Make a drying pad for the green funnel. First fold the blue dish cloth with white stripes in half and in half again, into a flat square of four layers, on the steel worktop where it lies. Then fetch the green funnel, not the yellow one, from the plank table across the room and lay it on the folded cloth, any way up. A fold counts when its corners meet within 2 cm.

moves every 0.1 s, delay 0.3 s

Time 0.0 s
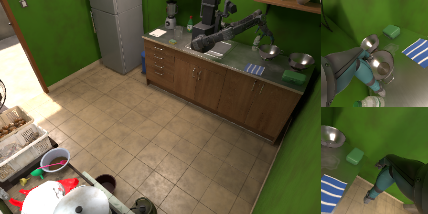C543 R747740719500600500578500438096t515488623i521606624m504606625r487607622e646708697 L783769827499600500422500562096t515512623i521394624m504394625r487393622e721779894

hold
B500495501
B500484505
B500468510
B500453515
B499443518
B499440519
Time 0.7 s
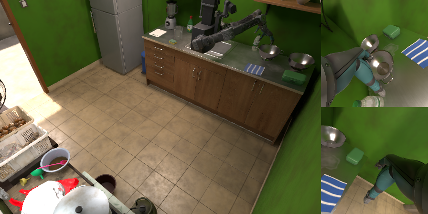C543 R746740718500600500579500439096t515488623i521606624m504606625r487607622e645708695 L781769826499600500421500562096t515512623i521394624m504394625r487393622e719779892

B498442519
B497449517
B497461513
B499477507
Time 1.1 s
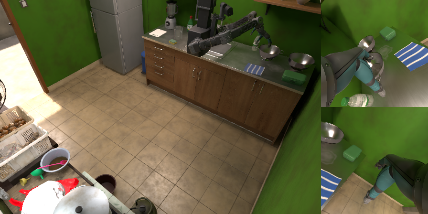C543 R735740706500600500582500442096t515488623i521606624m504606625r487607622e637708680 L765770815499600499418500558096t515512623i521394624m504394625r487393622e701779880

B500492506
B500499516
B499499534
B499496551
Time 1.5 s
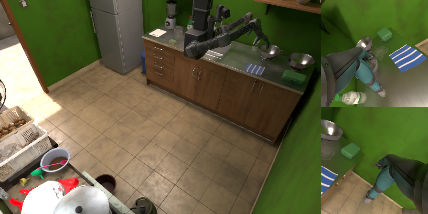C543 R728740698500600500584500445096t515488623i521606624m504606625r487607622e630708668 L754770809499600499417500555096t515512623i521394624m504394625r487393622e687779870

B500494562
B499494566
B498494562
B499495550
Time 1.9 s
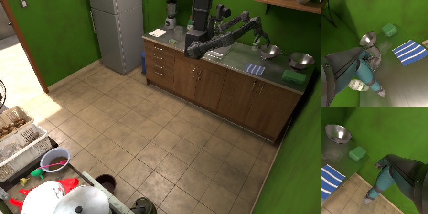C543 R734740712500600500589500454096t515488623i521606624m504606625r487607622e637708670 L748769825499600499411500546096t515512623i521394624m504394625r487393622e677779877

B499496533
B499499515
hold
hold
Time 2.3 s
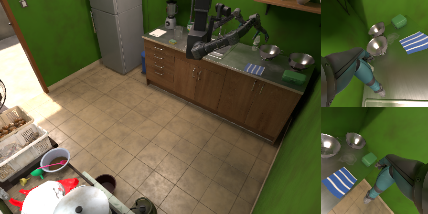C543 R738740732499600500595500468096t515488623i521606624m504606625r487607622e651708676 L736769845500600499405500533096t515512623i521394624m504394625r487393622e655779887

hold
hold
hold
hold
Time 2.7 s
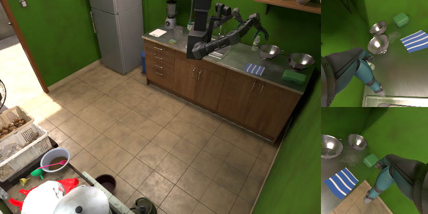C543 R739740735500600500595500470096t515488623i521606624m504606625r487607622e653708678 L734769848500600499405500530096t515512623i521394624m504394625r487393622e651779888

hold
R500501501
R500502503502500501500
R499506508506500501500
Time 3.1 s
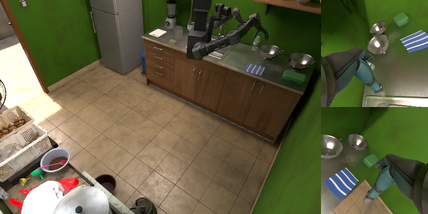C543 R739740735500600500595500470096t515488623i521606624m504606625r487607622e653708678 L734769848499600499405500530096t515512623i521394624m504394625r487393622e652779888

R498510513510500502500e502505496
R497513519515501504500e502506495
R495515525519501506500e504508496
R494516530523502507500e505512493
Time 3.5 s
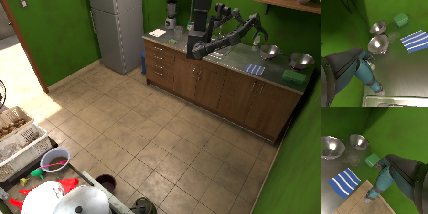C543 R739742737499600505595503470096t515488623i521606624m504606625r487607622e653709677 L734769848499600499405500530096t515512623i521394624m504394625r487393622e651779888

R491516534527504509500e505515491
R489514538532506511500e506517490
R487511541535507515500e506520489
R486506542538509518500e506521489
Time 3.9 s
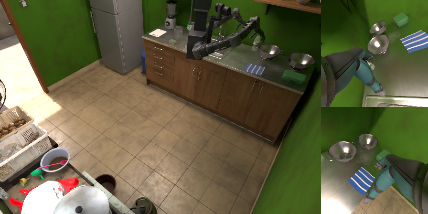C543 R737747747493596528594515471096t515488623i521606624m504606625r487607622e655712675 L734769848499600499405500530096t515512623i521394624m504394625r487393622e651779888

R486500541541512522500e506523488
R487493538544515527500e505526486
R490486533546517532500e505528486
R495481525547520537500e504529486
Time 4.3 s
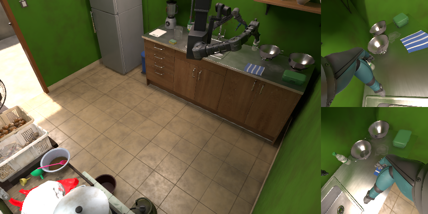C543 R732750767482564575584550478096t515488623i521606624m504606625r487607622e657720671 L734769848499600499405500530096t515512623i521394624m504394625r487393622e651779888

R502479516547521542500e503532486
R510479505548522547500e502534486
R519483494548523552500e500537485
R527492483548523556500e499537487
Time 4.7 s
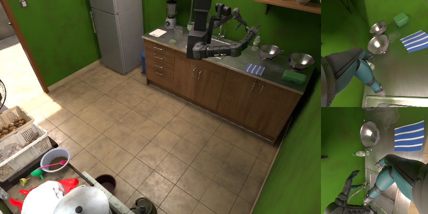C543 R729742781492498600549587506096t515488623i521606624m504606625r487607622e659730666 L734769848499600499405500530096t515512623i521394624m504394625r487393622e651779888

R532504473547523560500
R535520465547523563500
R534535461547523565500
R530551461545524566500
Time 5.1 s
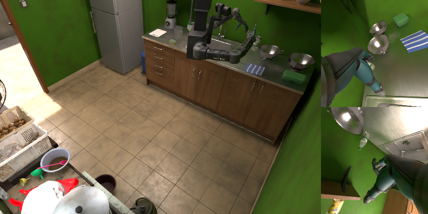C543 R739735777545448572496580560096t515488623i521606624m504606625r487607622e659744661 L734770848500600499405500530096t515512623i521394624m504394625r487393622e651779888

R523558467542524564500
R516559475538523560500e499516502
R510554486535523554500e503505507
R505545493531524547500e507497512
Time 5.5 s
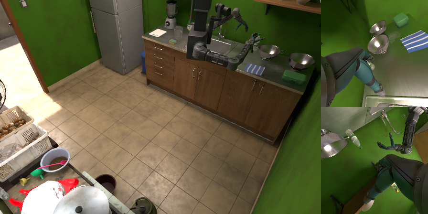C543 R754752759597485519482509598096t515488623i521606624m504606625r487607622e656758656 L734769848499600499405500530096t515512623i521394624m504394625r487393622e652779888

R501540497528525542500e508496514
R496534499525526538500e509493516
R493531500523527535500e509489516
R490529500521528532500e508488515
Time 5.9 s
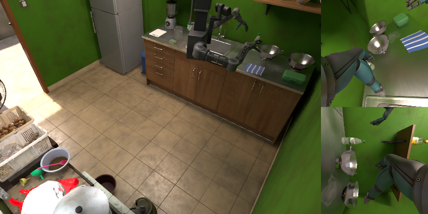C543 R757773752590544497520465591096t515488623i521606624m504606625r487607622e657762658 L734769848500600499405500530096t515512623i521394624m504394625r487393622e651779888

R488526499519529529500e508487516
R486522499516529525500e507490516
R485519499514529522500e506490515
R484515499512528519500e506488515
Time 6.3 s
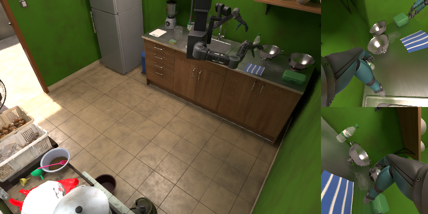C543 R753788752555583492570460560096t515488623i521606624m504606625r487607622e661759664 L734769848499600499405500530096t515512623i521394624m504394625r487393622e652779888

R485513497509527516500e505489514
R486510497507526514500e505490515
R487507497506525511500e505491515
R488506497504523509500e504491513 Le500500500
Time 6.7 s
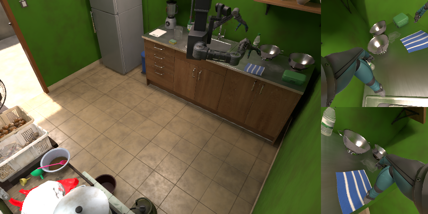C543 R746797751524597496596477518096t515488623i521606624m504606625r487607622e663755670 L734769848499600499405500530096t515512623i521394624m504394625r487393622e652779888

R488504497502520507500e503492512
R489503497501518505500e502492510 Le499499500
R491502497501515504500e502494509
R493502497501512503500e501495506
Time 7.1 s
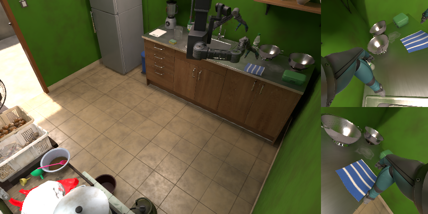C543 R739800750506600499597494478096t515488623i521606624m504606625r487607622e665751676 L734769848499600499405500530096t515512623i521394624m504394625r487393622e651779888

R494500497500510502500e501494506
R495500499500507502500
R497499499500504501500
hold
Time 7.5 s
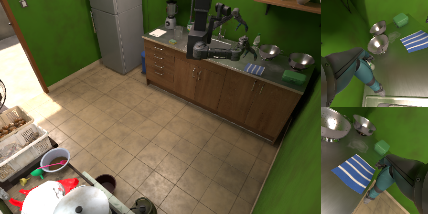C543 R735801749501600500591499458096t515488623i521606624m504606625r487607622e666749679 L734769848500600499405500530096t515512623i521394624m504394625r487393622e651779888

hold
hold
hold
Rr500499500
Ri501500500m501500500r500482501
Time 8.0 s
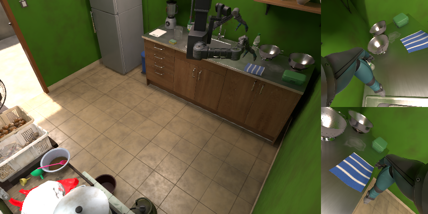C543 R734801748500600500589500454096t515488623i521606624m504606625r487607622e666748680 L734769848499600499405500530096t515512623i521394624m504394625r487393622e651779888

Ri502500500r501452490
Ri502500500m502500500r502439461
Rr502459450
Rr502485464
Rr501498482
Rr500500492
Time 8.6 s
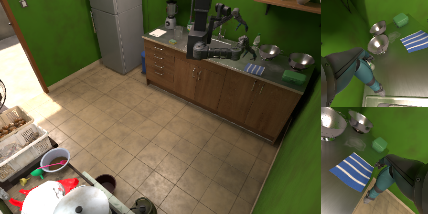C543 R734801748500600500589500454096t515488623i523605624m505606625r488568617e666748680 L734769848499600499405500530096t515512623i521394624m504394625r487393622e651779888

Rt500504501i500494501m500495500 L500501499t500496501i500504501m500505500r500505500
R501502500t500512501i500485501m500488500 L503505493500501500500t500489501i500512501m500512500r500512500
R502504499t500512501i501486501m500488500 L506510484500502500500t500489501i500514501m500512500r500512500
R504507498t500513500i501489500m500488500 L511516472500504500500t500488500i500511500m500512500r500512500
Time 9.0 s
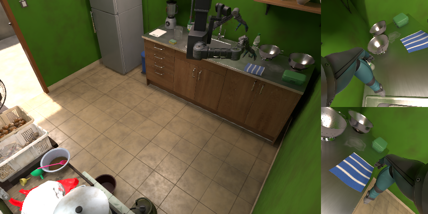C543 R734801748500600500589500454096t515488623i523606624m506606625r490540568e666748680 L734769848499600499405500530096t515512623i521394624m504394625r487393622e651779888

R504508497t500512500i500489500m500488500 L515521463500506500500t500488500i500511500m500512500r500512500
R505510497t500513500i500489500m500488500 L517525457500506499500t500488500i500511500m500512500r500512500
R505511497t500512500i500491500m500488500 L518526455500506499500t500488500i500511500m500512500r500512500
R506512497t500507500i500498500m500497500r500500499 L516525458500506499500t500494500i500502500m500501500r500505500e512473502
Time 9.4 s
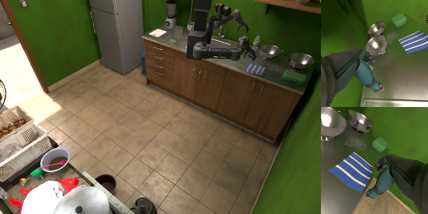C543 R734802748500600500589500454077t515500624i524591626m506594625r490541566e666748680 L735772844499600499405500532079t515501624i521408626m504406625r488406622e652778888

R506511497t500501500i500498500m500497500r500499500 L515522465500506500500t500499500i500503500m500503500r500503500e518494494
R506511496t500504499i500495499m500496499 L515522465499505500500m500501500r500502500e525520483
R507514495t500499500i500498500m500499500 L516525459499506500500t500490499i500508499m500505499e530534475
R508516494t500505500i500497500m500497500r500500499 L518527454499506499500t500499500i500501500m500501500r500501500
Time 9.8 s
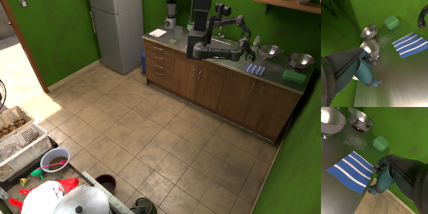C543 R737807747500600500589500454047t515516624i524578626m506579625r490541566e666751680 L742783825499600500409499541049t515485624i521421626m504421625r488422622e656767890

R509518495t500499500i500501500m500500501r500501500 L518528453500507499500t500499500i500499500m500501500
R509516495500501500500i500501500 L518527453500507499500
R508516495t500498500 L518528454500507500500
R507514496 L519529454500507500500
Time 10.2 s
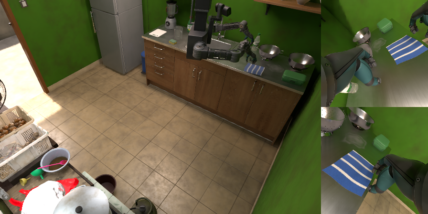C543 R739812745500600500589500454043t515518624i524575625m506577625r490540566e666754681 L748793808499600500412500548041t515481624i521426625m504423625r488423622e668778880

R506512496m500500499 L519530456500507499500
R506511497 L520532460500506499500
R505510497e499501500 L520536468
R504508498 L520537477
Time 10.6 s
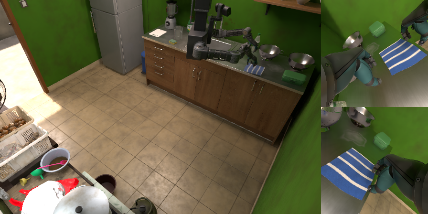C543 R743819743500600500588500453044t515517624i524576625m506577626r490541566e666757682 L755804789499600500418499557044t515483624i521424625m504423625r488423622e678788865

R503505498 L516530486500500499500
R502505499 L511521493
L505510498
hold
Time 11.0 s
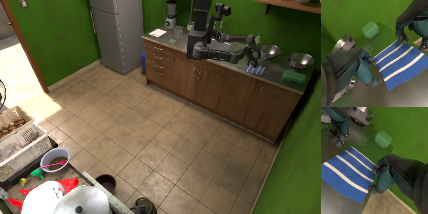C543 R745822741500600500588500453044t515517624i524576625m506576625r490541566e667758682 L763818775499600500421500561044t515483624i521424625m504423625r488423622e683794853

hold
R504508496 L504507496
R508516491 L509514491
R511522488 L512519487
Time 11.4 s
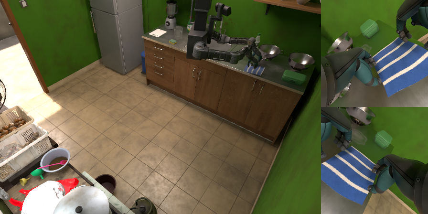C543 R745824741500600500588500453044t515517624i524576625m506576625r490541566e666759683 L766824773500600500421500561044t515483624i521424625m504423625r488423622e683796850

R512522488 L513519487
R512520491 L511518490
R510516493 L509514493
R507511496e498512502 L506510497
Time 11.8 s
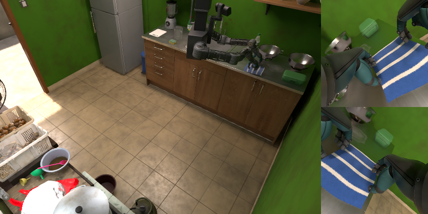C543 R748829738500600500588500453044t515517624i524576625m506576625r490541566e666762683 L768828770500600500421500561044t515483624i521424625m504423625r488423622e685797846

R503508498e498513501 L503507499
R500507500e498512501 L500507500
R499509500t500501500m500501501e498510501 L499508500
Ri500502500
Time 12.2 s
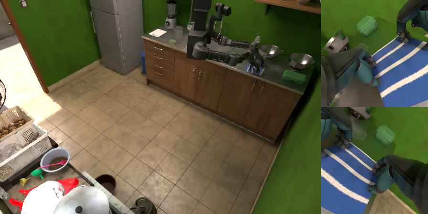C543 R752836735500600500588500453044t515517624i524576625m506576625r490541566e666766684 L772834767500600500421500561044t515483624i521424625m504423625r488423622e686798841

hold
Rt501504500m501502501 Lt500497500
Rt502504500 Li500498500m500499501
Ri500503501m501503502 Lt500496500
